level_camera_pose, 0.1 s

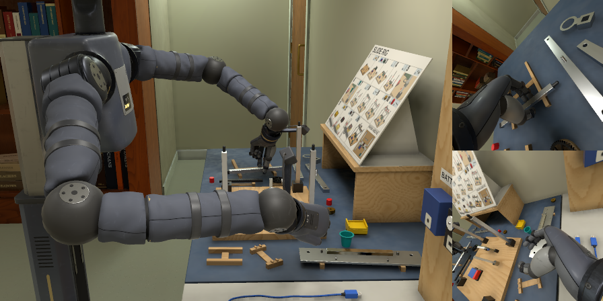R 143 420 842, -17 47 87, 97 24 6, 36, tips 15 22 124, 24 72 125, 6 73 125, -10 40 66, -21 39 60. L 116 519 1415, -17 99 -3, 14 0 -99, 19, tips 15 -30 124, 24 -64 125, 6 -64 125, -10 -40 66, -21 -39 60. Base. Camera 1362, -1 30 95, 100 2 0
R536605460483547587597524506036t500500500i500500500m500500500r500500500l500500500 L529630604483599497514500401019t500500500i500500500m500500500r500500500l500500500 B500500500

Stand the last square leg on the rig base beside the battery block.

Rm500499500r500501499 L529630604483599497514500401012t500497500i500505500m500505500r500501500
